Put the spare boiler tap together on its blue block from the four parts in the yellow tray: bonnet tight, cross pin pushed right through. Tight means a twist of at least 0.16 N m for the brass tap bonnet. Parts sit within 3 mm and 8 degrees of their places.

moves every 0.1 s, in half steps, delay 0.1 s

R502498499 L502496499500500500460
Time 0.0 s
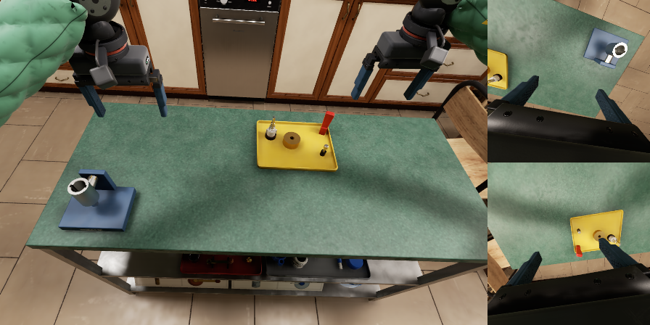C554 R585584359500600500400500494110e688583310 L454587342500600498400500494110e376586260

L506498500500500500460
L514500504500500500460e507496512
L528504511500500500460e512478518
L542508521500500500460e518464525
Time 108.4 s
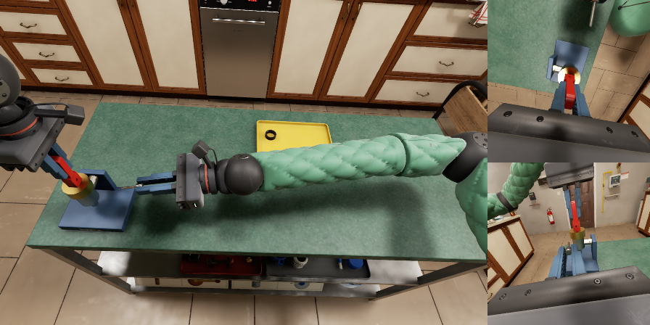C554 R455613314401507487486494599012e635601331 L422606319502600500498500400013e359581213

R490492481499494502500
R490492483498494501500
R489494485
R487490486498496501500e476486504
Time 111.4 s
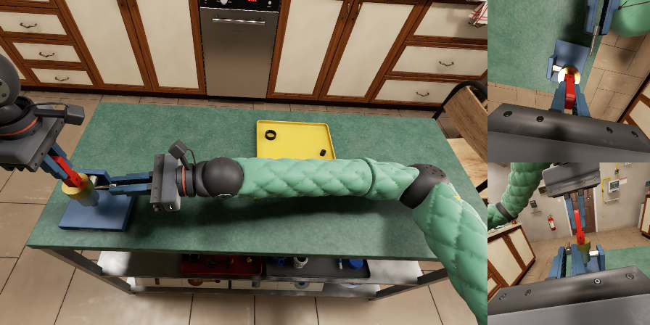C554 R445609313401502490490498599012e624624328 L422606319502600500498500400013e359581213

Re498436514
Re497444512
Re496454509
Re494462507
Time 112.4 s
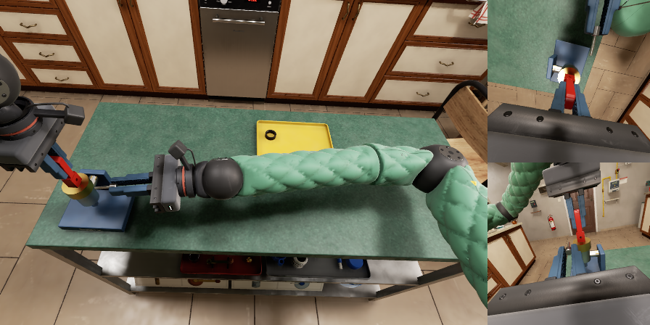C554 R445609313401502489489498599012e625613331 L422606319502600500498500400013e359581213

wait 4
R502498501500498500500
R499500504499496502500
R498500506499494504500
R498502506497494505500
R498502508497492505500
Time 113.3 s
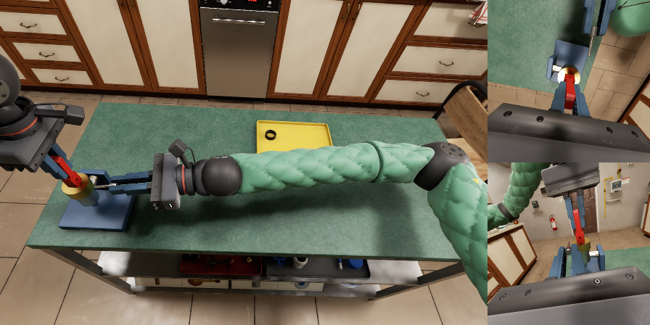C554 R444610314401500486486499599012e625610331 L422606319502600500498500400013e359581213

R498500508499492504500
R498500508499494504500
R499500502499496504500
R501500502
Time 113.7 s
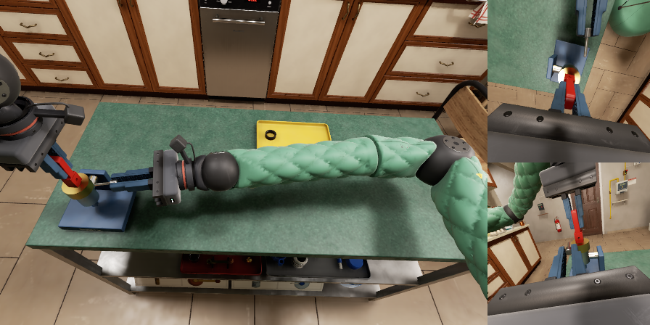C554 R443611316402497482482499598012e624606332 L422606319502600500498500400013e359581213

R502498501500498500500
hold
R501496496
hold
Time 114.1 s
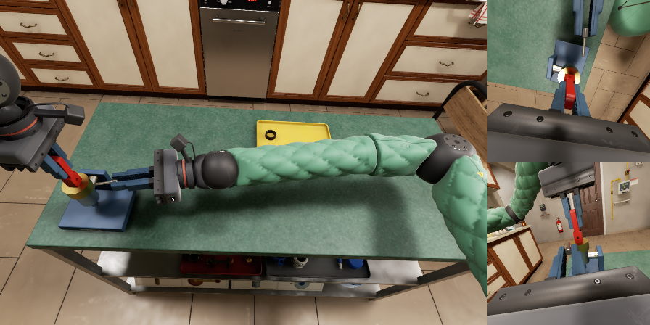C554 R443611316402497481481499598012e623604332 L422606319502600500498500400013e359581213

hold
hold
hold
Re493482502
Re487474503
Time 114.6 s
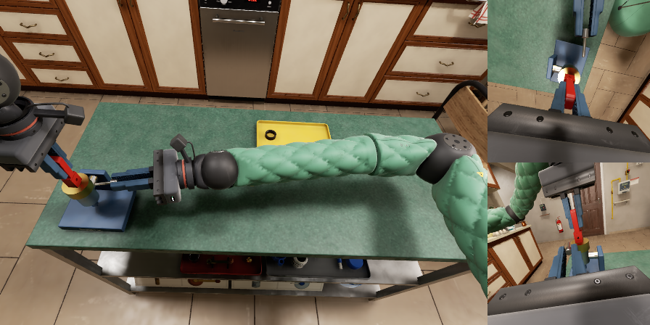C554 R443611316402497481481499598012e623604332 L422606319502600500498500400013e359581213

Re489466503
Re489460503
Re489454503
Re485444502 Le500502506
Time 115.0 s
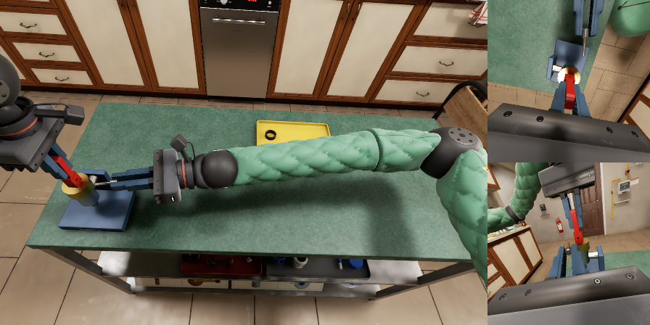C554 R443611316402497481481499598012e623598332 L422606319502600500498500400013e359581213

Re481434501 Le500504506
Re479420501
Re471418499
Re466406495
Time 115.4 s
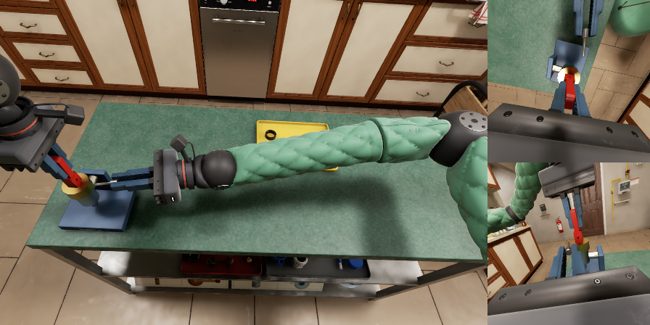C554 R443611316402496481481500598012e621585332 L422606319502600500498500400013e359581214

Re461400492
Re458396487
Re449398482
Re457422485
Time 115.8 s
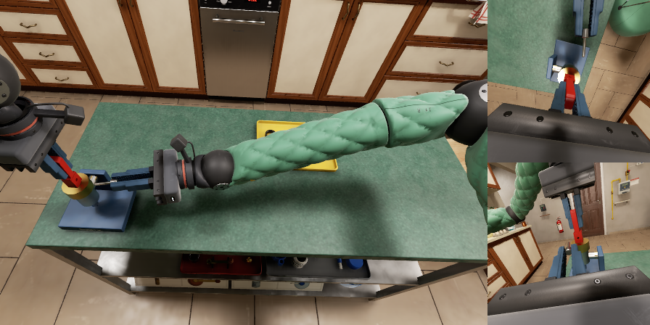C554 R443611316402496481481500598012e614564330 L422606319502600500498500400013e359581214

hold
hold
hold
hold
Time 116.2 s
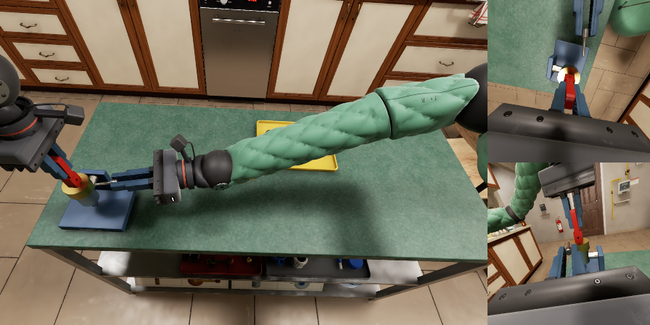C554 R444611316402497481481500598012e613559329 L422606319502600500498500400013e359581214

hold
R499496498500502500500
R499498498
R494498498500506500500
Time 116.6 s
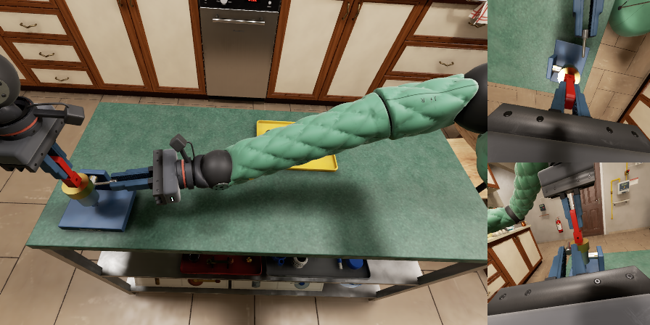C554 R443611316402497482482500598012e612560329 L422606319502600500498500400013e359581213

R492500500500508500500
R487500501500512500500e481518503
R485498500501512498500e477514502
R484498500501512498500e477504500
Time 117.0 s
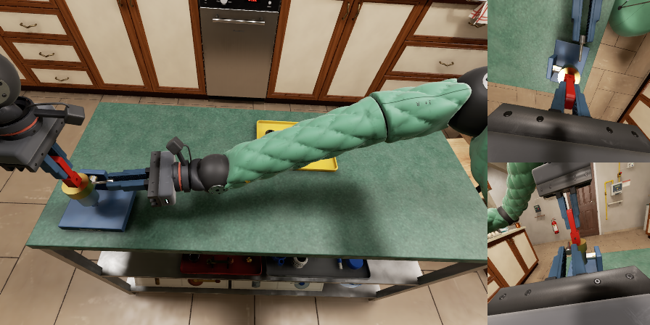C554 R440612317401497489489500599012e611562330 L422606319502600500498500400013e359581214

R485500500501512498500e473500499
R485500500501512498500
R485498502501514498500
R487498501500512500500
